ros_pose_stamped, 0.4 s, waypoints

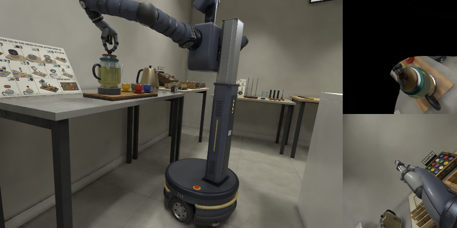R 389 -548 1169, 36 93 8, 90 -37 23, 0, tips 64 96 80, 23 80 105, 5 84 111, -13 79 106, -32 68 91. L 311 565 1060, 2 -1 -100, 7 100 -1, 19, tips 15 -30 123, 23 -64 124, 6 -63 124, -10 -41 62, -22 -40 56. Base. Camera -601 1156 931, 61 -77 -19, -77 -63 7
right_pose: {position: {x: 0.3894, y: -0.5478, z: 1.1690}, orientation: {x: -0.512, y: -0.443, z: -0.651, w: 0.343}}
right_gripper: {position: 0.0000}
right_thumb: {thumb_x: 0.0645, thumb_y: 0.0958, thumb_z: 0.0801}
right_index: {index_x: 0.0227, index_y: 0.0799, index_z: 0.1051}
right_middle: {middle_x: 0.0047, middle_y: 0.0841, middle_z: 0.1112}
right_ring: {ring_x: -0.0129, ring_y: 0.0785, ring_z: 0.1058}
right_little: {little_x: -0.0321, little_y: 0.0683, little_z: 0.0912}
left_pose: {position: {x: 0.3106, y: 0.5646, z: 1.0598}, orientation: {x: 0.037, y: 0.999, z: -0.003, w: 0.009}}
left_gripper: {position: 0.0185}
left_thumb: {thumb_x: 0.0153, thumb_y: -0.0297, thumb_z: 0.1234}
left_index: {index_x: 0.0232, index_y: -0.0638, index_z: 0.1243}
left_middle: {middle_x: 0.0056, middle_y: -0.0627, middle_z: 0.1244}
left_ring: {ring_x: -0.0097, ring_y: -0.0413, ring_z: 0.0617}
left_little: {little_x: -0.0217, little_y: -0.0403, little_z: 0.0558}
base: {forward: 0.0000, left: 0.0000, turn_left: 0.000}

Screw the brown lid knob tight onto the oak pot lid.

right_pose: {position: {x: 0.3890, y: -0.5470, z: 1.1697}, orientation: {x: -0.513, y: -0.444, z: -0.649, w: 0.343}}
right_thumb: {thumb_x: 0.0645, thumb_y: 0.0959, thumb_z: 0.0800}
right_index: {index_x: 0.0227, index_y: 0.0800, index_z: 0.1051}
right_middle: {middle_x: 0.0048, middle_y: 0.0840, middle_z: 0.1115}
right_ring: {ring_x: -0.0129, ring_y: 0.0780, ring_z: 0.1062}
right_little: {little_x: -0.0321, little_y: 0.0684, little_z: 0.0912}
left_pose: {position: {x: 0.3103, y: 0.5654, z: 1.0607}, orientation: {x: -0.004, y: 1.000, z: -0.004, w: 0.007}}
left_gripper: {position: 0.0225}
left_thumb: {thumb_x: 0.0149, thumb_y: -0.0276, thumb_z: 0.1237}
left_index: {index_x: 0.0233, index_y: -0.0666, index_z: 0.1244}
left_middle: {middle_x: 0.0051, middle_y: -0.0660, middle_z: 0.1249}
left_ring: {ring_x: -0.0098, ring_y: -0.0414, ring_z: 0.0616}
left_little: {little_x: -0.0214, little_y: -0.0403, little_z: 0.0557}
base: {forward: 0.0000, left: 0.0000, turn_left: -0.001}
